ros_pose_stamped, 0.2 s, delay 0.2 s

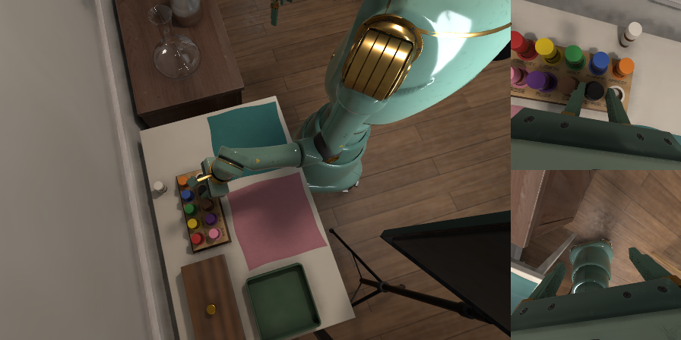R 391 -128 961, 0 0 -100, 0 -100 0, 110. L 311 549 890, 35 35 -87, 70 -71 0, 36. Base. Camera 81 637 1738, 13 -25 -96, -88 -48 0
right_pose: {position: {x: 0.3914, y: -0.1279, z: 0.9610}, orientation: {x: 1.000, y: 0.000, z: -0.001, w: 0.000}}
right_gripper: {position: 0.1100}
left_pose: {position: {x: 0.3115, y: 0.5493, z: 0.8897}, orientation: {x: -0.893, y: -0.367, z: -0.239, w: 0.100}}
left_gripper: {position: 0.0357}
base: {forward: 0.0000, left: 0.0000, turn_left: 0.000}

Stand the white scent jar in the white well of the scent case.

right_pose: {position: {x: 0.3916, y: -0.1281, z: 0.9609}, orientation: {x: 1.000, y: 0.000, z: 0.000, w: 0.000}}
left_pose: {position: {x: 0.3458, y: 0.5642, z: 0.9241}, orientation: {x: -0.893, y: -0.367, z: -0.239, w: 0.100}}
left_gripper: {position: 0.0404}
base: {forward: 0.0001, left: 0.0000, turn_left: 0.000}
